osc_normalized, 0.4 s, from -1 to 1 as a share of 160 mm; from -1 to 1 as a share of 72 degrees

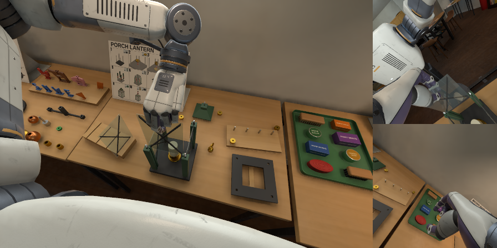R 416 -407 1107, 0 0 -100, 100 -2 0, 22, tips 15 21 124, 15 73 125, 6 43 74, -10 40 66, -21 40 59. L 333 137 1112, -14 0 -99, 99 -9 -14, 0, tips 15 -39 125, 24 -54 126, 7 -52 126, -10 -43 56, -22 -41 51. Base. Head 14 55. Camera 120 17 1453, 56 14 -82, 24 -97 0

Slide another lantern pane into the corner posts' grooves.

[0.000, 0.000, 0.000, 0.000, 0.000, 0.000, 0.54, 0.000, 0.000, 0.000, 0.000, 0.000, 0.000, 0.000, 0.000, 0.000, 0.000, 0.000, 0.000, 0.000, 0.000, 0.000, -0.015, -0.004, -0.004, 0.000, 0.000, 0.000, 1.00, 0.000, 0.000, 0.000, 0.000, 0.000, 0.000, 0.000, 0.000, 0.000, 0.000, 0.000, 0.000, 0.000, 0.000, 0.000, 0.000, 0.000, 0.000, 0.000, 0.000]
